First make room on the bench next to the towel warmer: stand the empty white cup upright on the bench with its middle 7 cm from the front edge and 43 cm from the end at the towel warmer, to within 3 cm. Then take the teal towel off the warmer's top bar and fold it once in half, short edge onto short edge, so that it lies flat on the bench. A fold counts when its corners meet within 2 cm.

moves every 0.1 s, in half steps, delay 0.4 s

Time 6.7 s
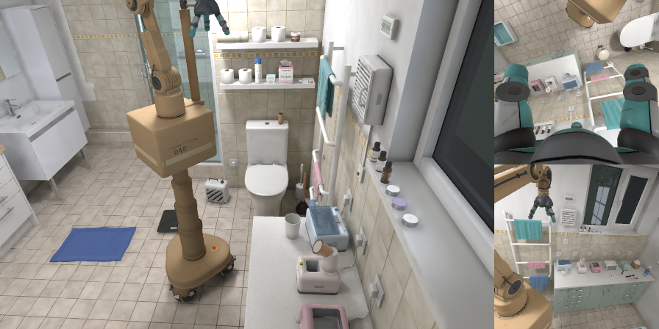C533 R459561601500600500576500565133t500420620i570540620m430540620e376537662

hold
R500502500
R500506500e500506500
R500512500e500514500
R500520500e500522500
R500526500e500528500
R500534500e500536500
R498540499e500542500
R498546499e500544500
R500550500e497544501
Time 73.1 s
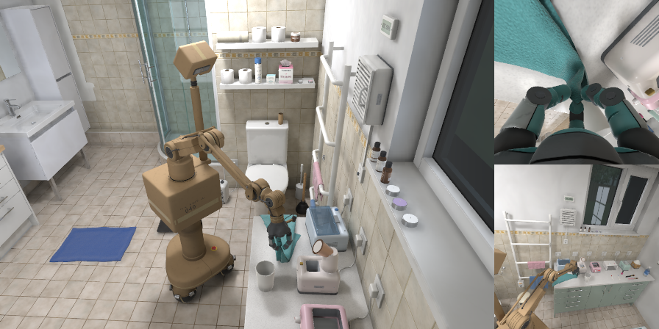C533 R527771506508594466513466407019t500479619i517510618m483510618e450685592

R477486631468510515500
R476490633465510512500
R476494633462508507500
R476498633459506504500
R474502632456504499500
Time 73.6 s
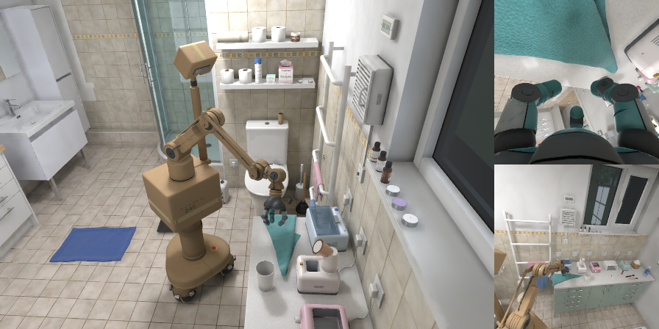C533 R521765539487583446511447416048t500465619i529517619m470517619e451666612

R476506633456500492500
R477510629456498488500
R476514627455496483500
R478516613462496481500
R483514587471496484500
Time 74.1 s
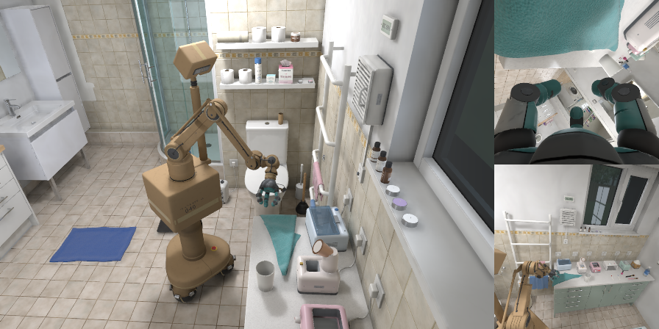C533 R516764572482559421509421439050t500464620i530517619m469518619e455661631

R489510553482498490500
R495506523491500495500
hold
R500500500500500500500
hold
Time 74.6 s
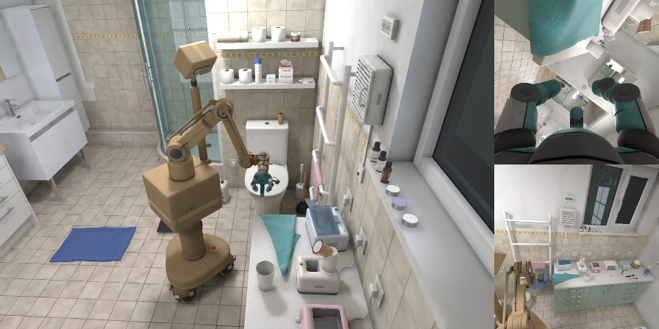C533 R511767600493532406498405468050t500464620i530518619m469518619e465669651

R500502500
R498512499e500514500
R498526499e498528499
R500540500e500542500
R500550500e504552501
R500562500e510560501
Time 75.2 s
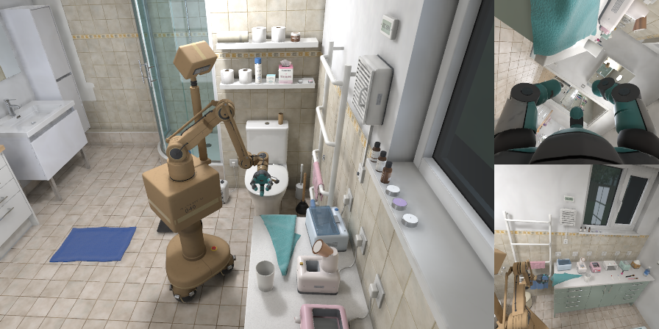C533 R511767601493531405498405469050t500464620i530518619m469518619e465670651

R500560500e510560501
R500554500e506554500
R500548500e502548501
R500542500e500544500
R498542499e500544500
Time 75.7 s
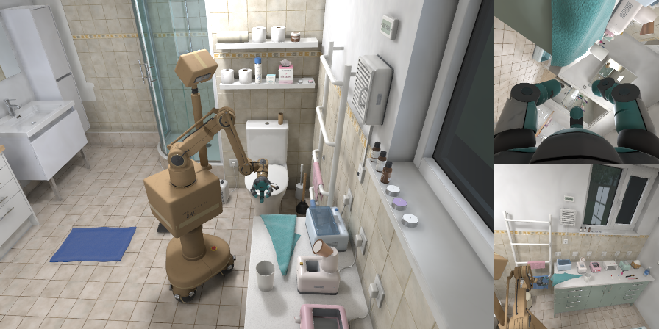C533 R511780601493531405498405469050t500464620i530518619m469518619e466681651

R498544499e498546499
R500538500e496542501
R500524500e494528500
Re497510501
hold
